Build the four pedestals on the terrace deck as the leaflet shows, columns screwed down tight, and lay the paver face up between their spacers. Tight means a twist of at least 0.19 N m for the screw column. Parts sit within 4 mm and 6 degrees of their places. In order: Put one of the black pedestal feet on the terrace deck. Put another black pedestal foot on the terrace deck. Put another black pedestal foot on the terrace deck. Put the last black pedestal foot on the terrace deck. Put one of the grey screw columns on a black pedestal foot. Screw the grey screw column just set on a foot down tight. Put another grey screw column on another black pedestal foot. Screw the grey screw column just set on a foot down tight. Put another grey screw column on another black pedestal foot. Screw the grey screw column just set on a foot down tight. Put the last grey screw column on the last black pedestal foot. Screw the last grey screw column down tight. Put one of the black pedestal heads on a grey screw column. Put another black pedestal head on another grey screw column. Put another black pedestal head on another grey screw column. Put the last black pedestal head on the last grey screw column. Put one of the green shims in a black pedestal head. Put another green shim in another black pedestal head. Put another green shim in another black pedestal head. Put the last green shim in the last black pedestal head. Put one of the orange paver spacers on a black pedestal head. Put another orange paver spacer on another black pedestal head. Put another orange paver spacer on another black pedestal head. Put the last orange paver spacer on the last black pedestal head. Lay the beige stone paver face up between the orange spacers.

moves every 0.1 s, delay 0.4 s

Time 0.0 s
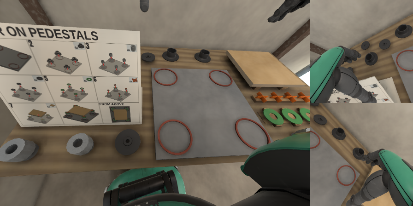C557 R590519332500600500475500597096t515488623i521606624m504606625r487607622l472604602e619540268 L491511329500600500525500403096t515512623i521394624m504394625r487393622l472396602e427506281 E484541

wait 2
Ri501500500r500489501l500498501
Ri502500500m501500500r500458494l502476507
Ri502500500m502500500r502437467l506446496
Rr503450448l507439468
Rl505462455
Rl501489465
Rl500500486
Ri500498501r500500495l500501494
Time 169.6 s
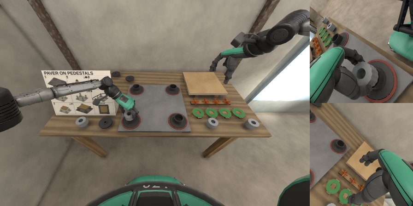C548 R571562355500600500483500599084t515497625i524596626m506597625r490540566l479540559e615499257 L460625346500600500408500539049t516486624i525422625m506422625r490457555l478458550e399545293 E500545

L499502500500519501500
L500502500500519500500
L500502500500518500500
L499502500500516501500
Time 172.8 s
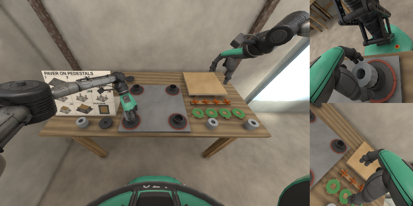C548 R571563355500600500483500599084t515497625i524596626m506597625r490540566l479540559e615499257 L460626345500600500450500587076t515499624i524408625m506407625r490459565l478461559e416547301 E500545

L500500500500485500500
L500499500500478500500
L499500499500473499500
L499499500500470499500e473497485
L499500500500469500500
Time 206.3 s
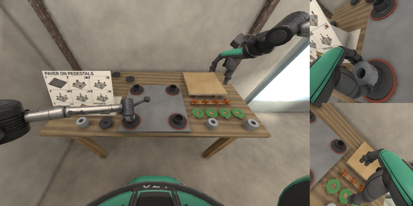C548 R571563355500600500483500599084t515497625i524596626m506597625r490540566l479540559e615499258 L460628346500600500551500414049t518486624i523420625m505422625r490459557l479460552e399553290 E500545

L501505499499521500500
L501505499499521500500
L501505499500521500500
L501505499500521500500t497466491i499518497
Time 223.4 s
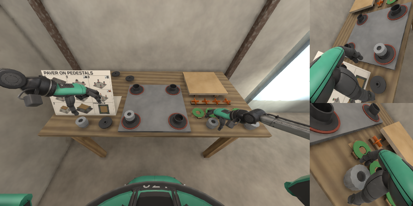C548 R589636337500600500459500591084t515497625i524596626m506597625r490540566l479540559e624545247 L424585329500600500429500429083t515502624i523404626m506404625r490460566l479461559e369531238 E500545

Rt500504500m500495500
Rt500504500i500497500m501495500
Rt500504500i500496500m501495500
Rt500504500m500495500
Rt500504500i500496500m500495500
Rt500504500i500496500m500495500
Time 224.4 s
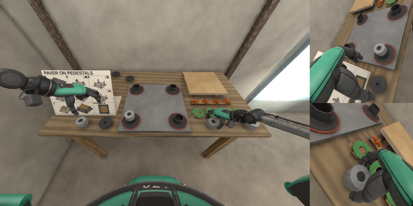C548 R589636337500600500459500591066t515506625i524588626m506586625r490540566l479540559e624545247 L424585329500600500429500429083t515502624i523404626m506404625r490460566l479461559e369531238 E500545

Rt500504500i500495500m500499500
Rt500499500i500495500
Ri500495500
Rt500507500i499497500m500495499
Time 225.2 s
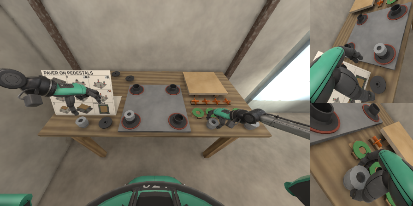C548 R589636337500600500459500591055t515509625i524579626m506579626r490540566l479540559e624545247 L424585329500600500429500429083t515502624i523404626m506404625r490460566l479461559e369531238 E500545

R499497501500499500500t502534492i498482497l501500498
R500494500500497500500r500500497l500500498
R500491500500495500500l500500498
R500486500500494500500r500501497l500500498
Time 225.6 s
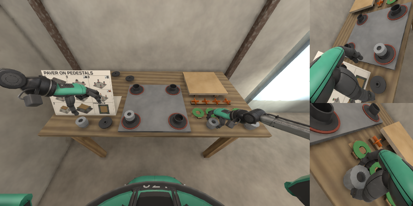C548 R589636337500600500459500591050t515513624i524578625m506578625r490540563l479540557e624545247 L424585329500600500429500429083t515502624i523404626m506404625r490460566l479461559e369531238 E500545

R500482499500492500500
R500477500500489500500r500501498l500501498
R499474500500487500500
R498474501500485500500
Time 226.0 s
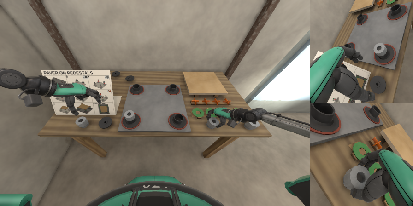C548 R589634337500600500456500590050t515513625i524578625m506577625r490540560l479540554e624544247 L424585329500600500429500429083t515502624i523404626m506404625r490460566l479461559e369531238 E500545

R496476501500484500500i498483497r500501499l500501499
R492480501500482501500
R487485501500481501500
R484491501500481500500r500501499
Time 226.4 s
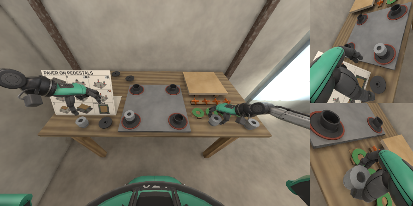C548 R589625337500600500443500582050t515513625i524578625m506577625r490541558l479540552e625541246 L424585329500600500429500429083t515502624i523404626m506404625r490460566l479461559e369531238 E500545

R483495502500482500500
R481497502500482500500
R481499502499481500500
R481499502499481500500
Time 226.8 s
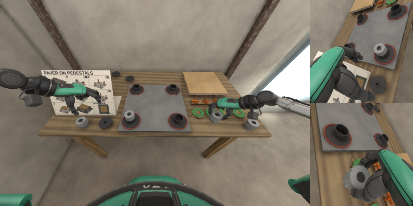C548 R585617338500600500423500564050t515513625i524578625m506577625r490542557l478541551e624541248 L424585329500600500429500429083t515502624i523404626m506404625r490460566l479461559e369531238 E500545

R481499502500482500500e491509519
R481498502500482500500
R480498503500481500500
R480499503500481500500
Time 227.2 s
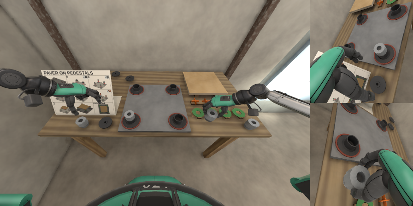C548 R577615338500600500409500541050t515513625i524578625m506577625r490542556l478541551e622547254 L424585329500600500429500429083t515502624i523404626m506404625r490460566l479461559e369531238 E500545

R481498503500482500500
R481498502500482500500
R480498502500482500500
R481498502500481500500
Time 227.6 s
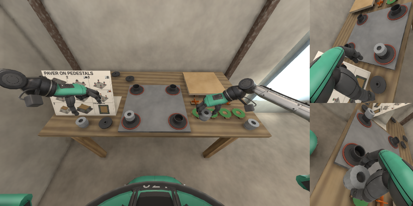C548 R569615340500600500401500514050t515513625i524578625m506577625r490542556l478541551e618551262 L424586329500600500429500429083t515502624i523404626m506404625r490460566l479461559e369531238 E500545

R481498503500481500500
R481499503500482499500
R481499502500482499500
R481498502500481500500
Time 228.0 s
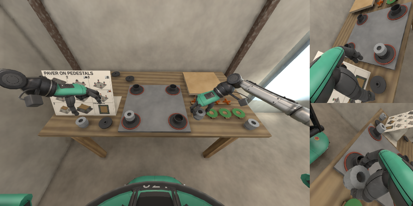C548 R561615341500600500401500487050t515513625i524578625m506577625r490542556l478541551e612555270 L424586329500600500429500429083t515502624i523404626m506404625r490460566l479461559e369531238 E500545

R481498501500481500500
R481499501500482500500e481499519
R482502501500482500500
R483505502500483500500
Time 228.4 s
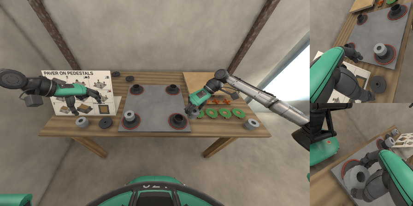C548 R553614342500600500408500460050t515513625i524578625m506577625r490542556l478541551e604557279 L424586329500600500429500429083t515502624i523404626m506404625r490460566l479461559e369531238 E500545

R484507502500485500500
R486508502500487500500
R488508501500488500500
R490508501500490499500
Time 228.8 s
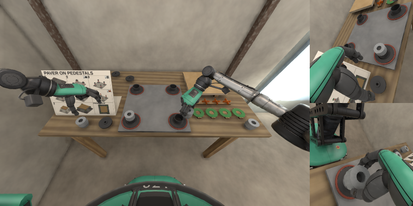C548 R545614343500600500423500436050t515513625i524578625m506577625r490542556l478541551e596558287 L424586329500600500429500429083t515502624i523404626m506404625r490460566l479461559e369531238 E500545

R492506501500492499500
R494504501500495500500
R496502500501497500500
R498501500501498500500
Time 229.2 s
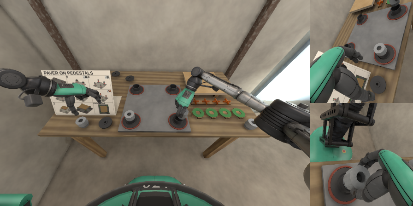C548 R539618344500600500438500422050t515513625i524578625m506577625r490542556l478541551e587559292 L424586329500600500429500429083t515502624i523404626m506404625r490460566l479461559e369531238 E500545

hold
hold
R500500500
R500501500
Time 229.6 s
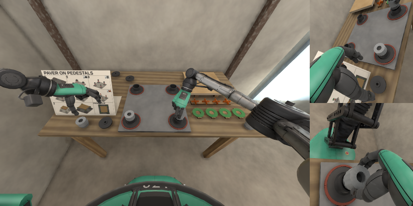C548 R536620344500600500445500417050t515513625i524578625m506577625r490542556l478541551e583559294 L424586329500600500429500429083t515502624i523404626m506404625r490460566l479461559e369531238 E500545

R500503499
R500504499
R500505500
R500505500
hold
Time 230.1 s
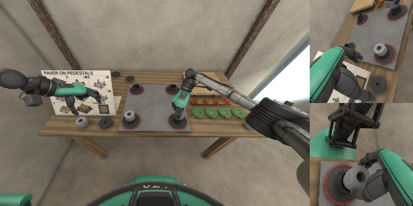C548 R536620344500600500445500416050t515513625i524578625m506577625r490542556l478541551e583559295 L424586329500600500429500429083t515502624i523404626m506404625r490460566l479461559e369531238 E500545

R501503500
hold
L500500500
hold
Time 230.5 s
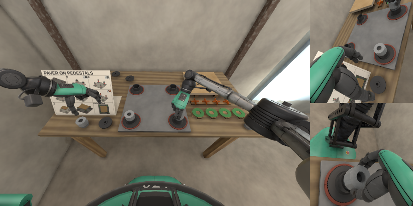C548 R536622344500600500446500416050t515513625i524578625m506577625r490542556l478541551e582560295 L424586329500600500429500429083t515502624i523404626m506404625r490460566l479461559e369531238 E500545

hold
R501503499499503500500
R501503499499506500500
R501503500500510500500
R501503500500513500500
R501503500500516500500
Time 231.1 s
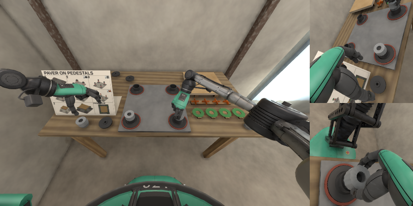C548 R536622344500600500445500416050t515513625i524578625m506577625r490542556l478541551e582560295 L424586329500600500429501429083t515502624i523404626m506404625r490460566l479461559e369531238 E500545

R501503500500519500500t504535491r500501499e515502490
R500503500500520500500
R500504500500520500500
R500503500500520500500
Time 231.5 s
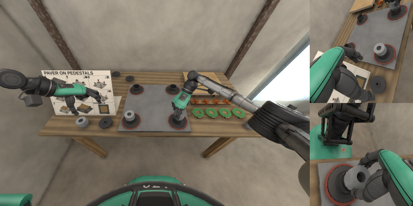C548 R536622344500600500433500426050t514513625i524578625m506577625r490542556l478541551e585561293 L424586329500600500429501429083t515502624i523404626m506404625r490460566l479461559e369531238 E500545

R500503500500519500500
R500503500500519501500
R501503499500520501500
R501503499500520500500e516499488
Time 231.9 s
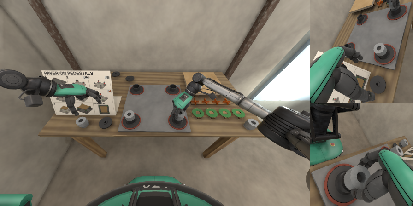C548 R536623345500600500415500448050t515513624i524578625m506577625r490543556l478541551e591562289 L424586329500600500429501429083t515502624i523404626m506404625r490460566l479461559e369531238 E500545

R501503500499519500500
R501503500499519500500
R501503499500520500500
R501503499500520500500
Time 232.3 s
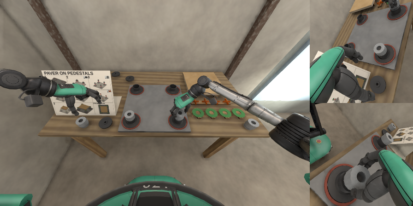C548 R536623344500600501404500474050t515513624i524578625m506577625r490543556l478541551e597563283 L424586329500600500429501429083t515502624i523404626m506404625r490460566l479461559e369531238 E500545

R501503499500520500500
R500503499500520500500
R501503499500519500500
R501503499500519500500
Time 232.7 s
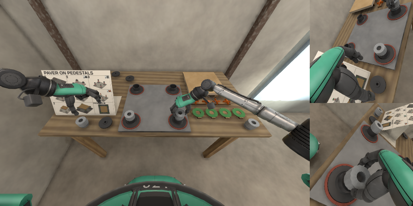C548 R536622344500600500400500502050t515513624i524578625m506577625r490543556l478541551e602562278 L424585329500600500429501429083t515502624i523404626m506404625r490460566l479461559e369531238 E500545

R501503500500520500500t505535492
R501503499500520500500
R501503499500519500500
R500503499499519500500
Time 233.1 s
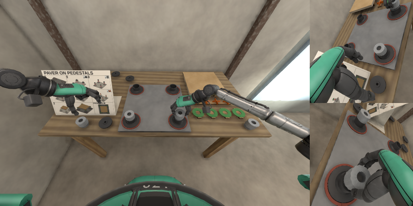C548 R536622345500600500404500529050t515513624i524578625m506577625r490543556l478541551e607561273 L424585329500600500429501429083t515502624i523404626m506404625r490460566l479461559e369531238 E500545

R500503499499520500500
R500503499500520500500
R500503498500520500500e503500495
R500503499500520500500
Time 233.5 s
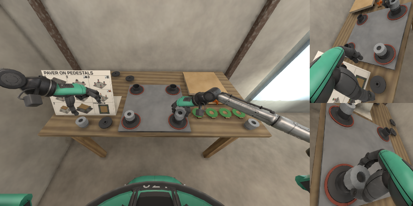C548 R536622345500600500416500555050t515513624i524578625m506577625r490543556l478541551e610560270 L424585329500600500429501429083t515502624i523404626m506404625r490460566l479461559e369531238 E500545

R500503499500519500500
R500503499500519500500
R500503499500520500500
R501503499500520500500
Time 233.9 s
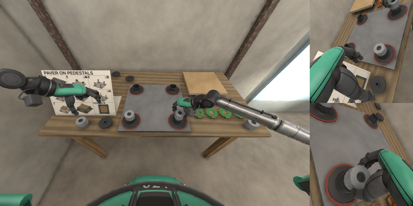C548 R536622345500600500436500576050t515513624i524578625m506577625r490543556l478541551e611561268 L424585329500600500429500429083t515502624i523404626m506404625r490460566l479461559e369531238 E500545

R501503499500519500500
R500503499499519500500
R500503499499520500500
R500503499500520500500
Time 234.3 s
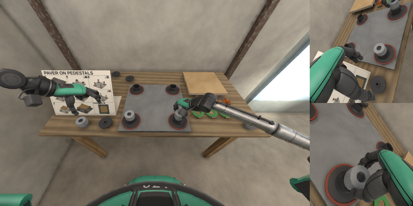C548 R536623345500600500459499591050t515513624i524578625m506577625r490543556l478541551e610563266 L424585329500600500429500429083t515502624i523404626m506404625r490460566l479461559e369531238 E500545

R500503500500520499500
R500503500500520499500
R500503500500520500500
R500503500500519500500e488509506
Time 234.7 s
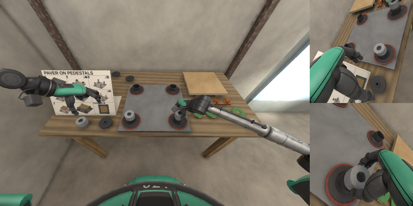C548 R536623345499600500486500599050t516513624i524578625m506577625r490543556l478541551e607567267 L424585329500600500429500429083t515502624i523404626m506404625r490460566l479461559e369531238 E500545

R500503500500519500500
R500503499500520500500
R500503499500520500500
R500503500499520499500
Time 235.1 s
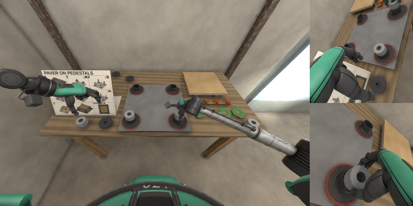C548 R536623345500600500515500599050t516513624i524578625m506577625r490543556l478541551e603572268 L424585329500600500429501429083t515502624i523404626m506404625r490460566l479461559e369531238 E500545

R500503500499520499500
R500503499500519500500
R500503499500519500500
R500503500500520500500e482506508
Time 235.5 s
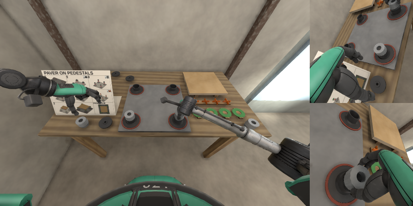C548 R536623345499600501542500591050t516513624i524578625m506577625r490543556l478541551e597576271 L424585329500600500429500429083t515502624i523404626m506404625r490460566l479461559e369531238 E500545

R500503500499520499500
R500503500499518499500
R500503500500515500500
R500503500500511500500
